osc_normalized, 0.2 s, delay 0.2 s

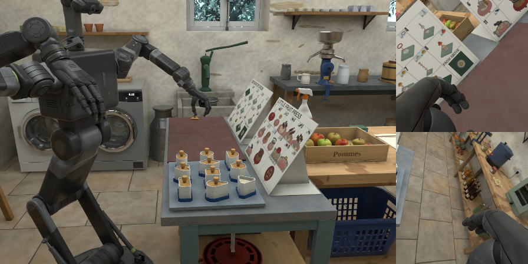R 369 -360 363, 0 0 -100, 100 0 0, 96, tips 15 -12 123, 21 106 124, 4 106 125, -13 107 122, -28 104 102. L 273 527 132, 0 -1 -100, -96 -29 0, 33, tips 15 -23 124, 24 -70 125, 7 -71 125, -10 -40 66, -21 -39 60. Base. Camera 1002 -974 587, -42 85 -32, 90 44 0

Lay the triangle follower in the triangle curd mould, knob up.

[0.000, 0.000, 0.000, 0.000, 0.000, 0.000, -1.00, 0.000, 0.000, 0.000, 0.000, 0.000, 0.000, 0.000, 0.000, 0.000, 0.000, 0.000, 0.000, 0.000, 0.000, 0.000, -0.080, 0.170, 0.000, 0.006, -0.003, 0.412, 0.31, 0.000, 0.000, 0.000, 0.000, 0.000, 0.000, 0.000, 0.000, 0.000, 0.000, 0.000, 0.000, 0.000, 0.000, 0.000, 0.000, 0.000, 0.000]
